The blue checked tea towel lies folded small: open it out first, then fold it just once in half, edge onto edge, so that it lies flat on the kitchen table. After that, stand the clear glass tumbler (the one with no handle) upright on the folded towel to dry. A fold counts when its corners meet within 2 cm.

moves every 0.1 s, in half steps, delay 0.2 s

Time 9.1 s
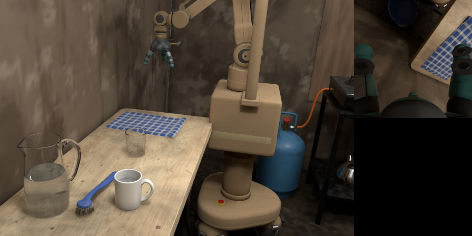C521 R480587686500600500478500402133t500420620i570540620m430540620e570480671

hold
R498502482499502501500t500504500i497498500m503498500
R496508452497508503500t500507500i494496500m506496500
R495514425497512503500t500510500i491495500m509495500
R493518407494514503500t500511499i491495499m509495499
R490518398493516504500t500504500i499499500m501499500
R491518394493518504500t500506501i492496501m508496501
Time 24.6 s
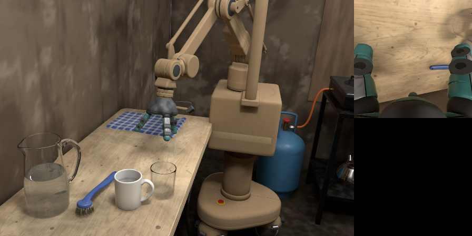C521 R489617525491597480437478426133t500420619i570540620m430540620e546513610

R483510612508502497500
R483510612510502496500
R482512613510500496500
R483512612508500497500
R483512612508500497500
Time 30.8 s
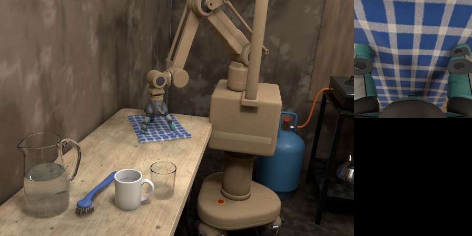C521 R481645604500600500403500524133t500419619i568539621m431540620e526511632

R526502511501532499500i500500498
R529502517501532499500i500500498
R527502518501532499500i500500497
R526502517500528500500
R519502512500520500500m499500500
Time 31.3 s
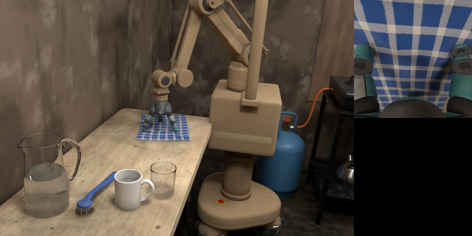C521 R487645607500600500414500551133t500420619i568539619m431540620e528510632

R510502507i501501501
Rt500501501
hold
Ri500500501
R500498500t500502500i497498501m501499500
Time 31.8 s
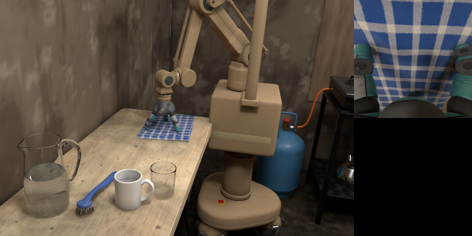C521 R489645608500600500419500558133t500419620i570540619m430540620e528509633

R500478500500494500500t500505500i494497501m504497500
R501454501500488500500t500508500i492495500m507496500
R501434504500486500500t500510499i491495499m509495499
R499432507499484501500t500510499i491495499m509495499
R493442521499478501500t500510499i491495499m509495499
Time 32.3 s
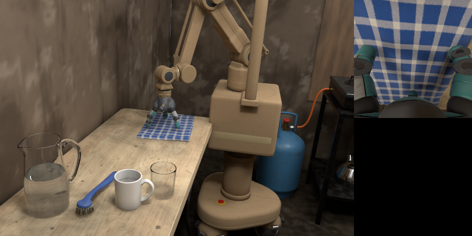C521 R489638609500600500416500554126t500426620i563536620m436537620e531505635

R488456538500474500500t500510500i491495500m509495500
R481472560500470500500t500511500i490494500m509495500
R474486575500468500500t500512500i490494500m510494500
R473494585500466500500t500512500i489494500m510494500
R472496587501466501500t500512500i489494500m510494500
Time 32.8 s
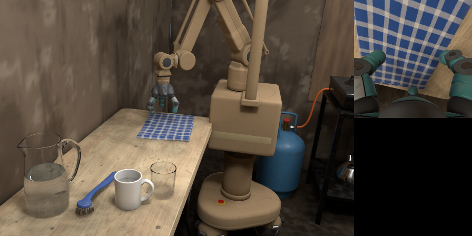C521 R485626620500600499405501531092t500444620i548528619m450529620e539495646

R472494587501466501500t500510500i494496500m510494500
R473494585501466501500t500507498i491495498m509495498
R474496584500466500500t500501500i499500500m501500500
R476496580500468500500t500502500i498499500m501500500
R478496565503474500500t500502500i497498500m504498500
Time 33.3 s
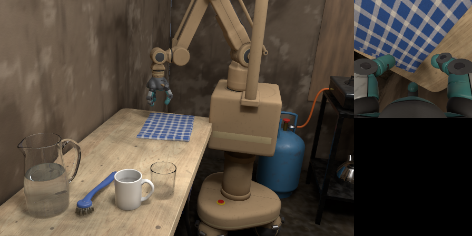C521 R479625641500600499400500503066t500457619i538522619m462522619e537494655

R487496548503482500500t500510497i488493496m513492496
R493498524501490501500t500501500i500500501m501499500
R497500509t500498501i502501501
hold
hold
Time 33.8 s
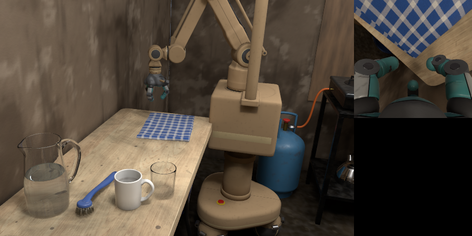C521 R475625653500600500401500485058t500460619i534520619m466519619e535494662

R494526497
R487552496
R483566495
R489564497
R496556499
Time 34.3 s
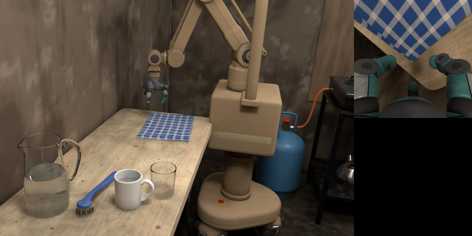C521 R473634653500600500401500486064t500457620i536521619m463521619e527501660

R497542500
R500522500
R500508500
hold
hold
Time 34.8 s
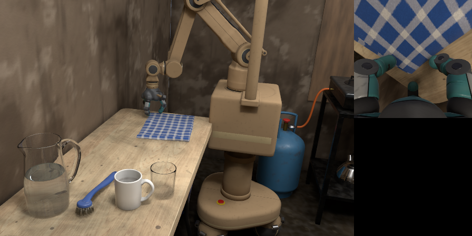C521 R472643653500600500401500486064t500457620i536521619m463521619e520508659

hold
R500500500
R500502500
R500506500
R501506501
R501504501
R500506500
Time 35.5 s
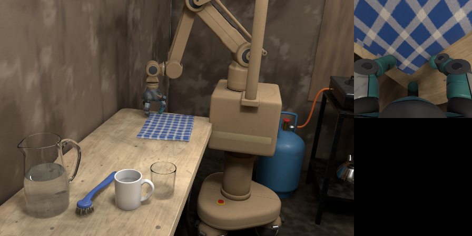C521 R472644653500600500401500486064t500458620i536521619m463521619e519509659

hold
R500500500
hold
R500500500
hold
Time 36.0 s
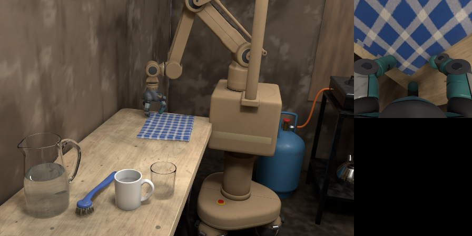C521 R472644653501600500401500486063t500458619i536521619m463521619e519509659

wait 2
R501500499500500500500i499500500
Rt500504500i496498500m503498500
R503502497t500507500i493496500m506496500
R503502497t500510500i491495500m509495500
R501500496t500512500i490494500m510494500
Rt500512500i489494500m510494500
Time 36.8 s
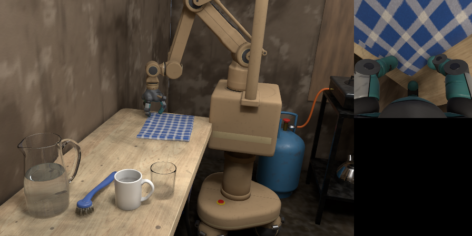C521 R473644652501600500401501486056t500462619i532519620m466519619e519509659

R503502497t500511500i491495500m510494500
R503502497t500507497i491495495m509495496
R501500496t500513492i482490487m517490488
Rt500517489i478487481m521488482
R503500497i483490485m517490486
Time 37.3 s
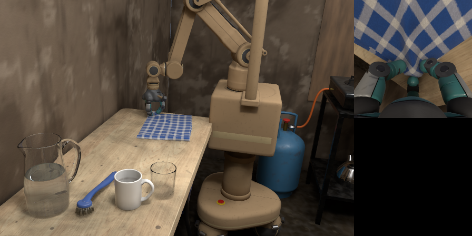C521 R473644651501600500401501486021t500478617i517510616m482511617e519509658

R503500497t500508496i490494492m509495493
R503500497t500506496i491495493m508496494
R503500497t500505497i492495494m507496495
R503500497t500504497i493496495m506497496
R503500497t500503499i495497497m504497497
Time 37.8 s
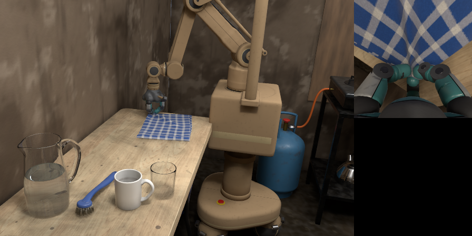C521 R474644651500600500401500486006t500485614i510506612m489507612e520509658

Rt500502499i496498497m503498498
Rt500501500i497498499m502499499
Ri498499499m501499500
Rt500500501i499500500m500500501
Rt500499501i500500501m499501501
Rt500498502i502501502m498501502
R500502500t500497502i503501502m497502502
Ri503502503m496502503
Ri503502502
